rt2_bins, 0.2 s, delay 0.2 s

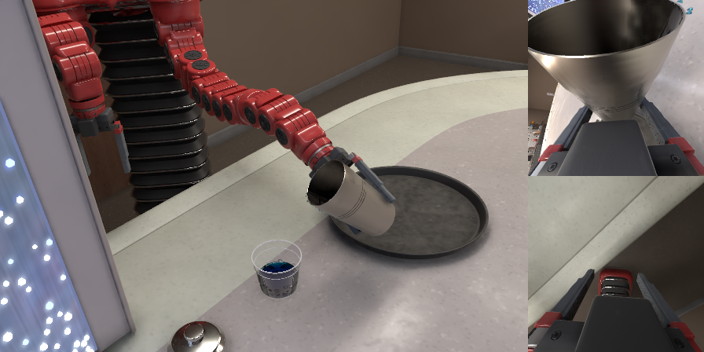R 628 46 148, 0 0 -100, 0 -100 0, 80. L 831 597 118, 71 53 -47, 4 -69 -72, 77. Camera 1526 415 626, -86 -2 -51, 2 100 -7

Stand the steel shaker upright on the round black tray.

0 128 128 128 128 128 128 0 112 142 120 102 122 134 41
